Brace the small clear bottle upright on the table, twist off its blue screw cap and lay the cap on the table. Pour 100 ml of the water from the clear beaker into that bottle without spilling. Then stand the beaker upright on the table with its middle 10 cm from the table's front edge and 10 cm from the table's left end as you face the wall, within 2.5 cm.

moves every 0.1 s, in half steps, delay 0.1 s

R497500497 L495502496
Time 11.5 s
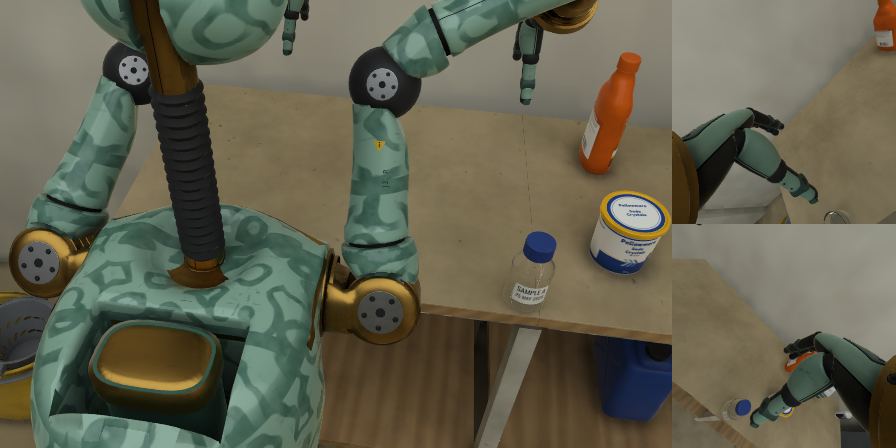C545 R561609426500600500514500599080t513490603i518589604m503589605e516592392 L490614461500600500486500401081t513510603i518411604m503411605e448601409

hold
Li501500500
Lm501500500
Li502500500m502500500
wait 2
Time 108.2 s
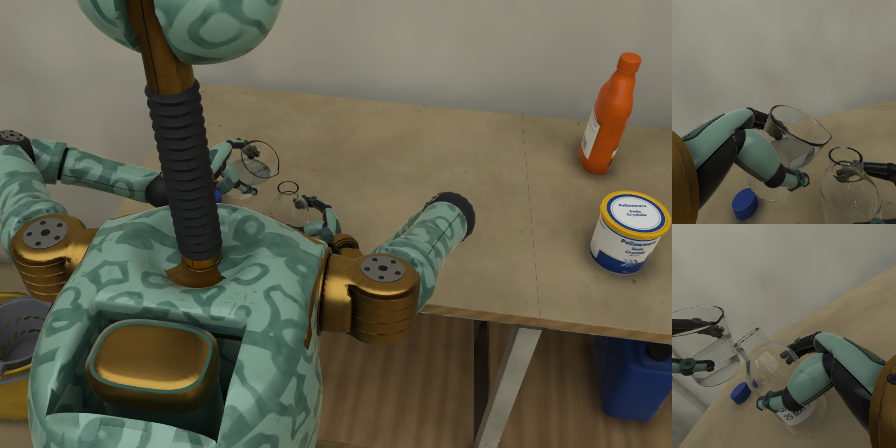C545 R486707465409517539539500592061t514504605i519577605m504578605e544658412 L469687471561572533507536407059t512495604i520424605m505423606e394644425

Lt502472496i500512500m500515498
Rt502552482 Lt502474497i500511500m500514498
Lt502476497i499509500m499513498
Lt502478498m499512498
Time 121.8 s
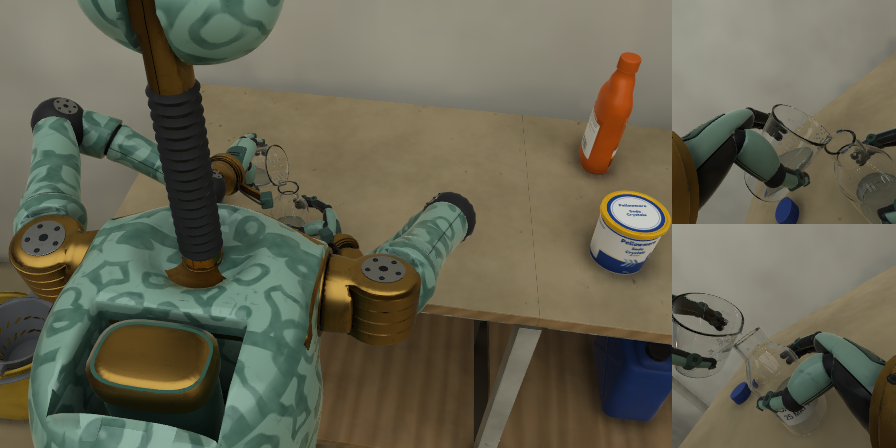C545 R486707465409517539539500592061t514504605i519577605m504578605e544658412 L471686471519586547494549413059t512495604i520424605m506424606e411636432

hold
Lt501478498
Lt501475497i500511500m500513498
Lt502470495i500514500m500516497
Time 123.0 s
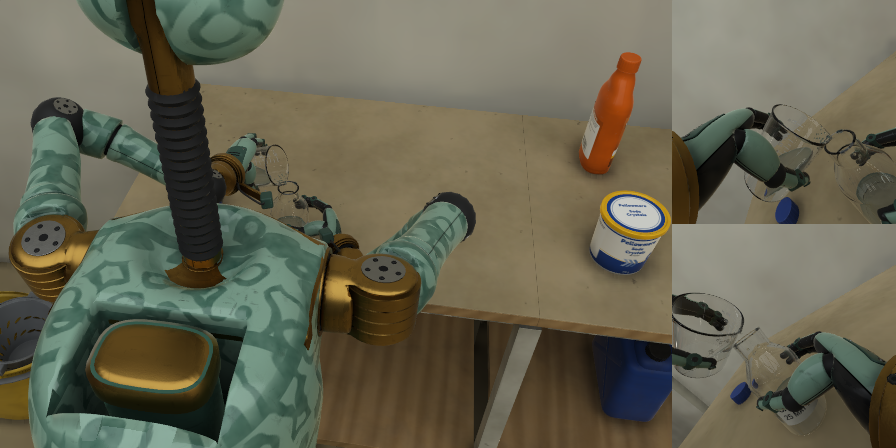C545 R486707465409517539539500592061t514504605i519577605m504578605e544658412 L471686471519586547494549413059t512495604i520424605m506424606e411636432

L496502499497500490500t501473496i499511500m499514498
L492504499492500480500t502469495i499514500m499516497
L487506502490500473500t502470495i499513500
L486508504490500469500t502473497i499512501m500515498
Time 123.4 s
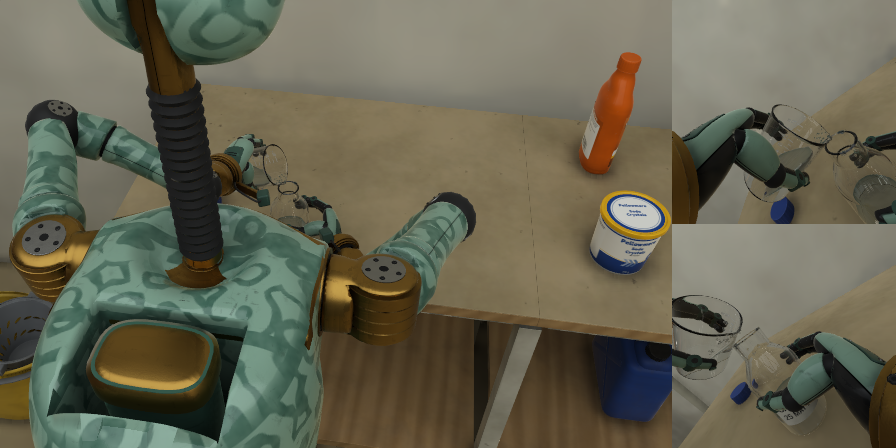C545 R486707465409517539539500592061t514504605i519577605m504578605e544658412 L471686471525586544497546411058t512495604i520424605m505424606e408637431

L486510504489502466500t501475497i500510500m500513498
L487510502489502466500t501478498i500509501m500512499
L487510502488500468500t501479498i500508500
L487510502489500466500t501480499m499511499
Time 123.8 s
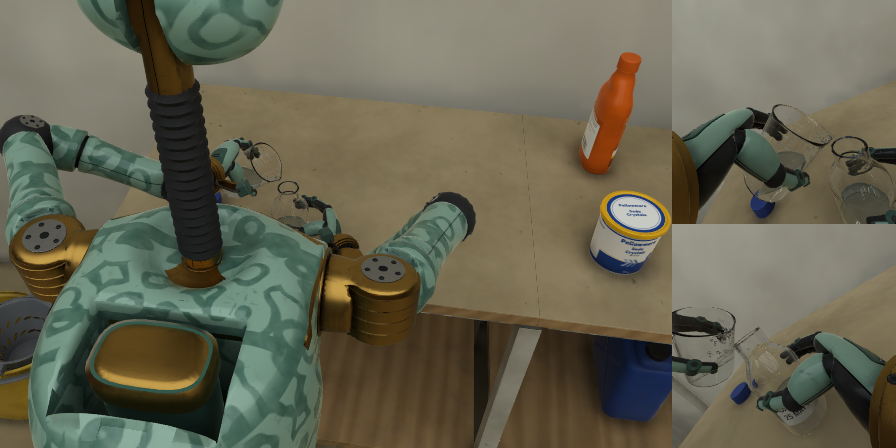C545 R486707465409517539539500592061t514504605i519577605m504578605e544658412 L469688472546581537507538408059t512495604i520424605m506424606e399641428

L486510504490500467500t501480498
L486510504490500469500t501479498
L487512502488500468500
L485512501489500466500
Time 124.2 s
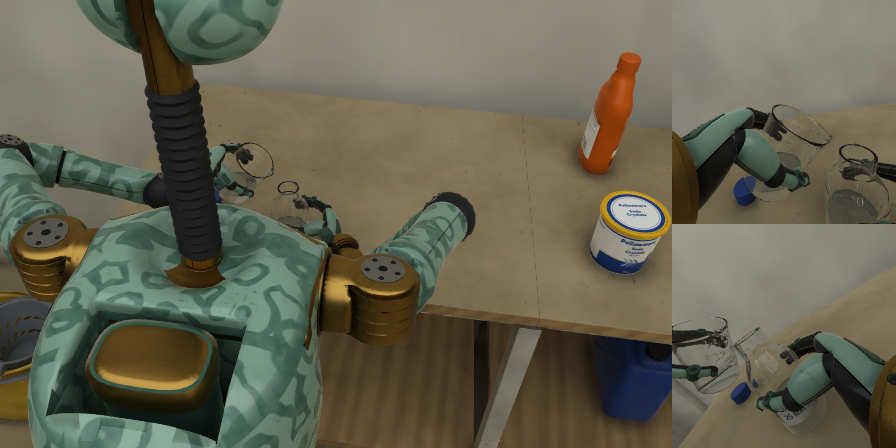C545 R486707465409517539539500592061t514504605i519577605m504578605e544658412 L467690473563571531514529405059t512495604i520424605m505424606e392646424

L477518500489500466500
L465526498490500469500
L445538493491500471500
L430544488492500476500
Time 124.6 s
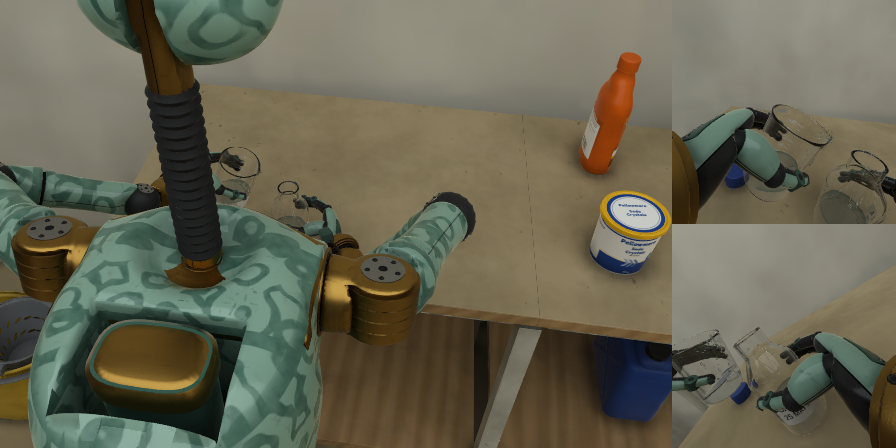C545 R486707465409517539539500592061t514504605i519577605m504578605e544658412 L461694473581553525520514403059t512495604i520424605m505424606e386653417

L427540489493500483500
L431532493496500488500
L431526497497500490500
L429516503495500490500
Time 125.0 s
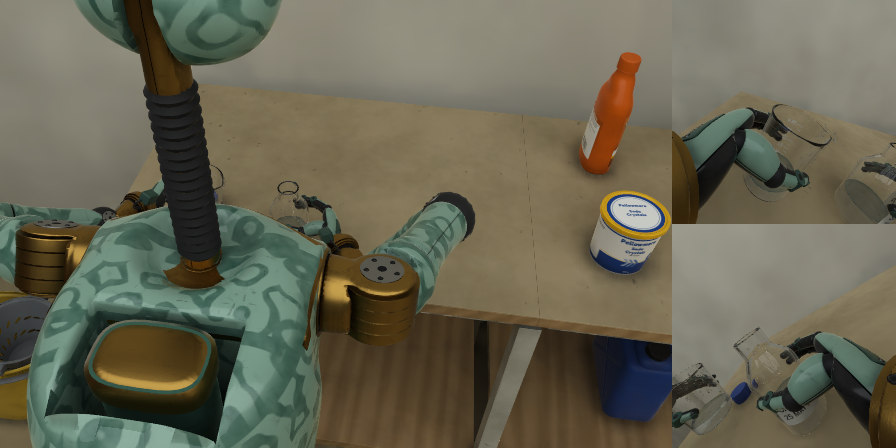C545 R486707465409517539539500592061t514504605i519577605m504578605e544658412 L446702471588542522521506402059t512495604i520424605m505424606e379660406

L430510505496500488500
L439512506496500488500
L447516505495500490500
L463522502
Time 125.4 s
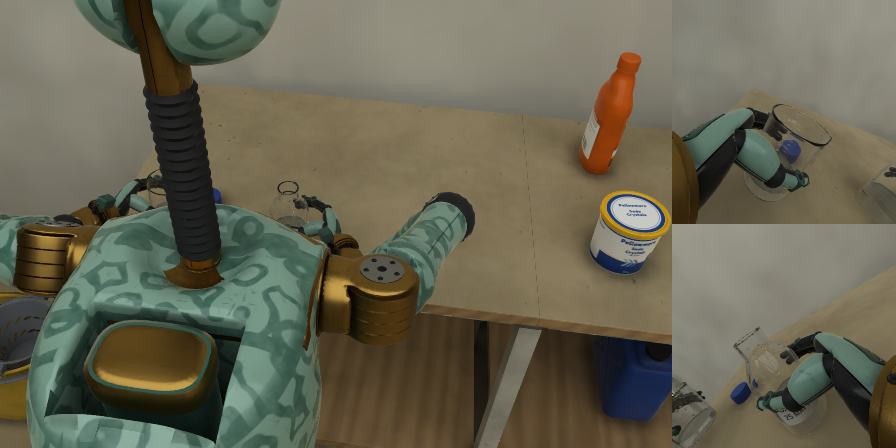C545 R486707465409517539539500592061t514504605i519577605m504578605e544658412 L430706473591535521522502402059t512495604i520424605m505424606e377658403

L481528500499500497500t503479498i499509501
L494524498
L501516498
L503508497500500500500t502476498i500511501m500513498
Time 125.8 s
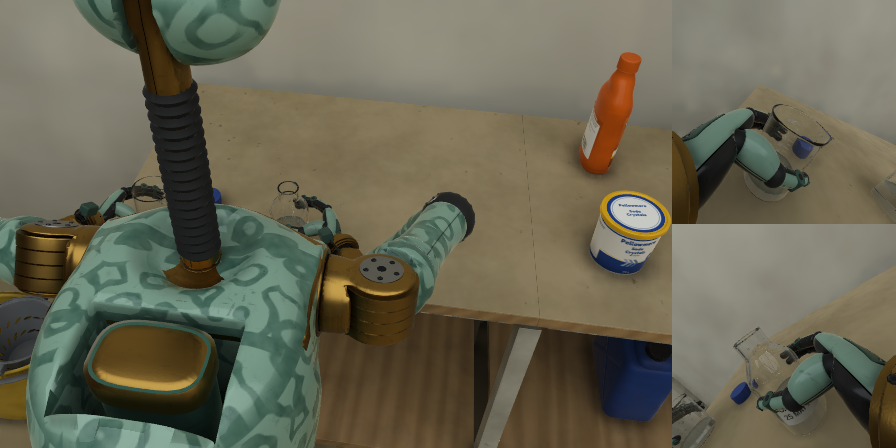C545 R486707465409517539539500592061t514504605i519577605m504578605e544658412 L424711473593532520521499402059t512495604i520423605m505424606e379660405

Lt502474497i500512501m500514498
Rt504552482m499480498 Lt502473496i499513500
Lt502472496m500515498
R503500497 Lt501478498i499510500m500512498
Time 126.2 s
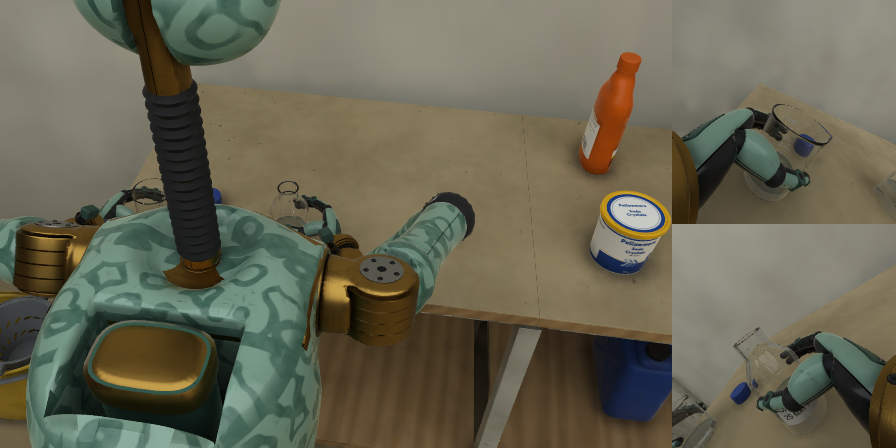C545 R486707465409517539539500592061t514504605i519577605m504578605e544658412 L424712473593532520521499402059t513495604i520424605m505424606e379661406

R503488497 Lt500493500i500503501m500504500
R510472495500502500500 Lt500501500i500499500m500499500
R536458487502508501500 Lt500502500i500497500m500498500
R564458476502512501500 L501500496t500503500i500497500m500496500
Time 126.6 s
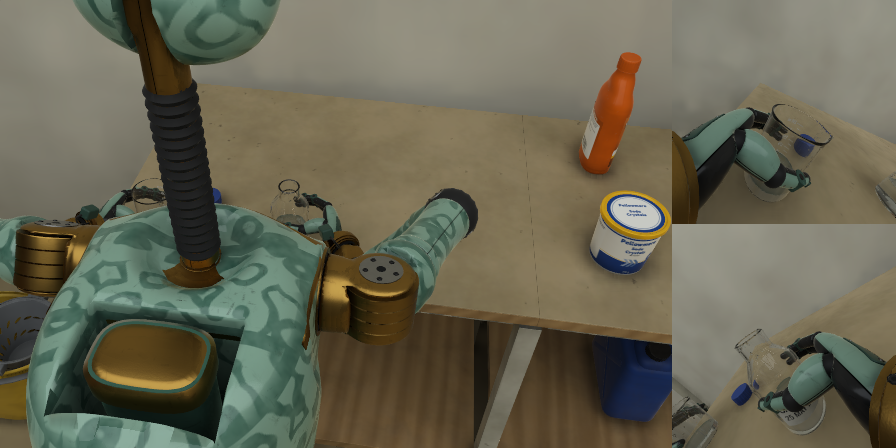C545 R486704464410518539540501592061t512504604i518577605m503578606e545655412 L424712473593532520521499402061t513497604i520423605m506423606e379661405

R583472470500516500500 Lt500503500i500496500m500495500
R594486467500518500500e555490453 L499498496t500513499i500493500m500489500
R597494466502518501500 L487498493i500494500
R597498466502518501500 L472496490t500509499i500494500
